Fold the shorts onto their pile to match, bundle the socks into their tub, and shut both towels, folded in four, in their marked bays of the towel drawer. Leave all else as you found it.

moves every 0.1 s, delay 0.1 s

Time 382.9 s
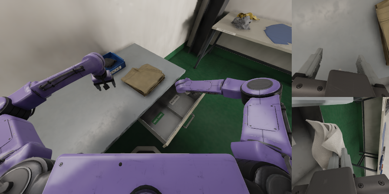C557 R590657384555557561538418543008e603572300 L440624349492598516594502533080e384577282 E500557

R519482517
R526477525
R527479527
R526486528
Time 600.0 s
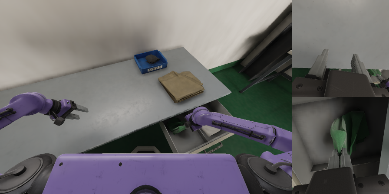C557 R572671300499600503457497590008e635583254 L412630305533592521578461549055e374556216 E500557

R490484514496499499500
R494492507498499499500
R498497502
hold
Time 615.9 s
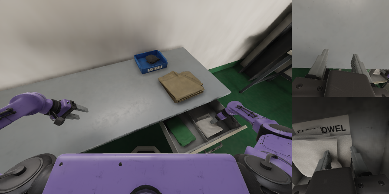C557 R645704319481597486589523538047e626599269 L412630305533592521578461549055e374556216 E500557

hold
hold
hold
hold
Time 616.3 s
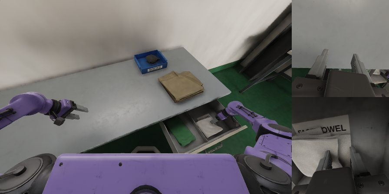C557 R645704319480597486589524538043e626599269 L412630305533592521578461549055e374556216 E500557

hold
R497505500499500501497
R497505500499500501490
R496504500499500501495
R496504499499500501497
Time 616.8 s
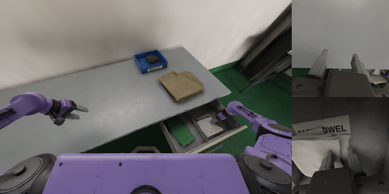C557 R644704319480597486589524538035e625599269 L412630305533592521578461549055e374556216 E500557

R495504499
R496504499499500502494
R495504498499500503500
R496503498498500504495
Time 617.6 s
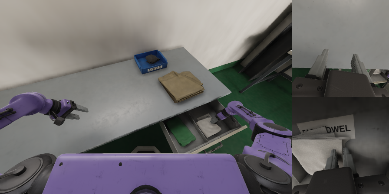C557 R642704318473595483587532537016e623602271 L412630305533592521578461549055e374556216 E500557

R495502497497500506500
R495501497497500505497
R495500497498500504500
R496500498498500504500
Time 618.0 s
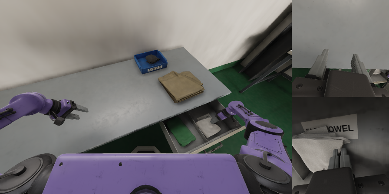C557 R640704317467592480585538536006e620604273 L412630305533592521578461549055e374556216 E500557

R497500499
hold
hold
R498501500500500500500
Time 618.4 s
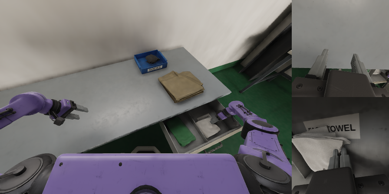C557 R640704316465591479584541535006e618605274 L412630305533592521578461550055e374556216 E500557

hold
hold
hold
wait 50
R504499502502500495500
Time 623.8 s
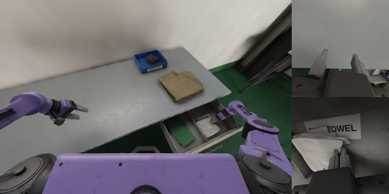C557 R639704317465591479584540535006e619605274 L412630305533592521578461549055e374556216 E500557

R508497503504500491500
R512495505506499487500
R513494505506499486500
R514493506506499486500
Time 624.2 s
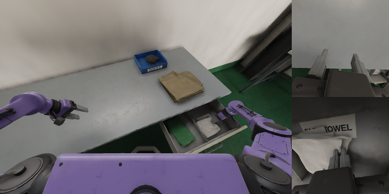C557 R642703318476596484588528538005e625599269 L412630305533592521578461549055e374556216 E500557

R513492505506499487495
R509490504e510487486
R503487502e508490487
R498484499501500498500
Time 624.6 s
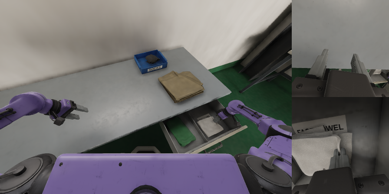C557 R646700319487599489590516540003e629594265 L412630305533592521578461550055e374556216 E500557

R495483498
R495487498
hold
hold
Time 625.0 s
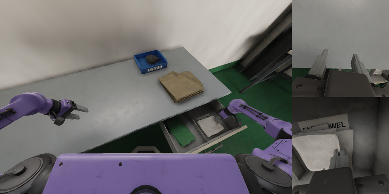C557 R644696319488599489591515539003e631590262 L412630305533592521578461549055e374556216 E500557

hold
hold
R503506501
R504513502
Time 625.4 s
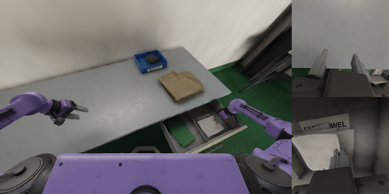C557 R644696319488599489591515540003e631591262 L412630305533592521578461549055e374556216 E500557

R506518503
R505520503
R504518502
R503515501
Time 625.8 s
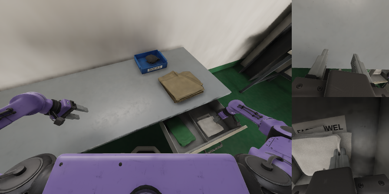C557 R646702319488599489591516539003e628595266 L412630305533592521578461550055e374556216 E500557

R501511500500500500500
R499508499499500501500
R497506498498500504500
R494505498497501506500
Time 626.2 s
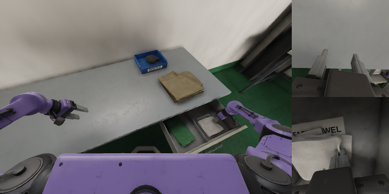C557 R646704320486598488590517539003e626598268 L412630305533592521578461549055e374556216 E500557

R492504497496501509500
R489503496496501510500
R487503495496500510500
R486503495496500510500
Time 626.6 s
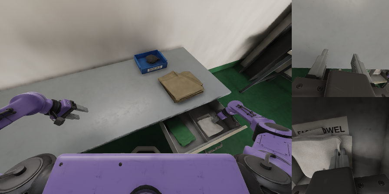C557 R644705319477596484589528537003e623601270 L412630305533592521578461549055e374556216 E500557

R487503494497500508500
R487503494497500507500
R487503494497500506500
R487503494
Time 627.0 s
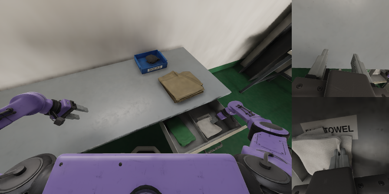C557 R640704317469593481586536536003e622603272 L412630305533592521578461549055e374556216 E500557

R487503495
R488503495499500502500
R489503495
R490503495
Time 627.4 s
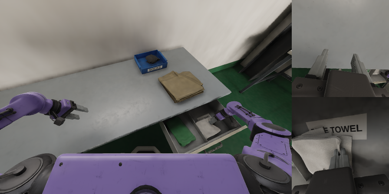C557 R636704316467592480585538536003e624601270 L412630305533592521578461549055e374556216 E500557

hold
hold
hold
hold
R499501499500500500514
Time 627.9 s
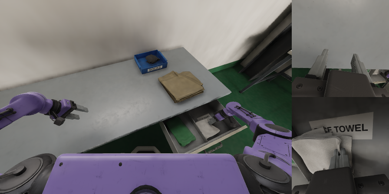C557 R635704315467592480585538536003e624601269 L412630305533592521578461549055e374556216 E500557

R499500499500500499523
R500498499501500497500
R502499500501500496515
R502496500502500494500
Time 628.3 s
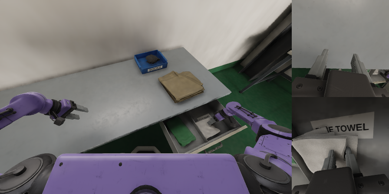C557 R635703315469593481586536536040e627598267 L412630305533592521578461549055e374556216 E500557

R501497499503500492510
R501496499504499490500
R500499499505499488500
R500502500505499488500
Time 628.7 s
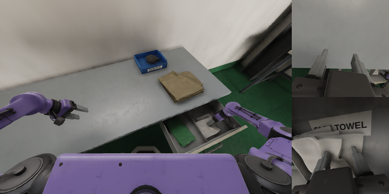C557 R635702315479597485589525538050e630593263 L412630305533592521578461549055e374556216 E500557

R500506500505499489500
R500508500504499492500
R500508500503500494505
R500506500
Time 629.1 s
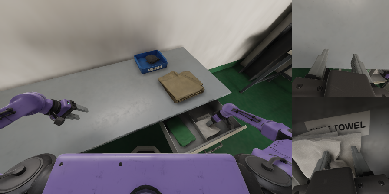C557 R636704315490599490591513540055e631591261 L412630305533592521578461549055e374556216 E500557

R499505500501500499496
R499504500500500500500
hold
hold
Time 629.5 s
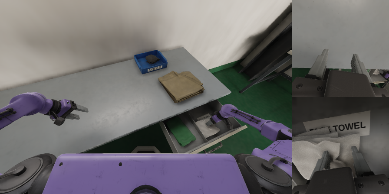C557 R636704315491599490591513540051e631591261 L412630305533592521578461549055e374556216 E500557

hold
hold
R500504500500500499504
hold
R500504500500500500496
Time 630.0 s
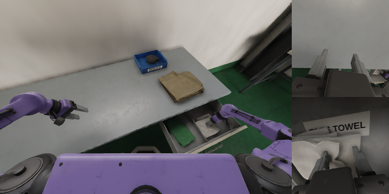C557 R636705315491599490591512540055e631591261 L412630305533592521578461549055e374556216 E500557

hold
hold
hold
R500504500499500500500e499505499
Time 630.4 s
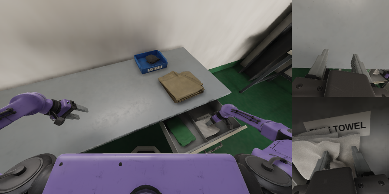C557 R636704315490599490591513540051e631592261 L412630305533592521578461549055e374556216 E500557

R500503500499500502494
R499504500
R498504499499501503495
R497504499
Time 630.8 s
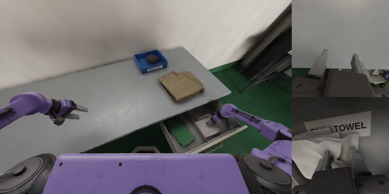C557 R635704315488599489591515539041e631592261 L412630305533592521578461549055e374556216 E500557

R497504498499500503494
R496504498498500503500
R496504498498500503496
R496504498498500503500
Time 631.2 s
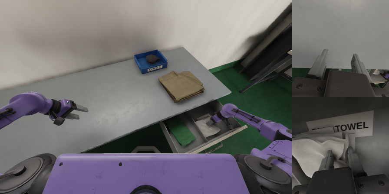C557 R634704314485598488590519539031e631593262 L412630305533592521578461549055e374556216 E500557

R496504498499500503494
R496504498
R496504498499500502500
R497504498499500501500
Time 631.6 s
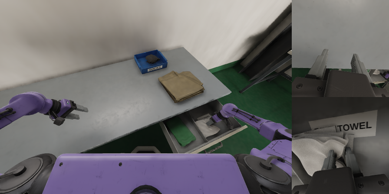C557 R633704314482598487590522539026e630593262 L412630305533592521578461549055e374556216 E500557

hold
hold
R499504499500500500504
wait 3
R499504499499500500504
